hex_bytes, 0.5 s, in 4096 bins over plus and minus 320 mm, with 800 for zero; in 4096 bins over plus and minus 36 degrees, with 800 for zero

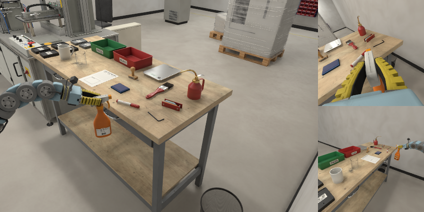R -255 548 875, 88 37 29, 32 0 -95, 20. Base. Camera 1555, 2 55 84, 100 -3 0

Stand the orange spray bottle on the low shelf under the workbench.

6F77FF86C800800800EE5800800800
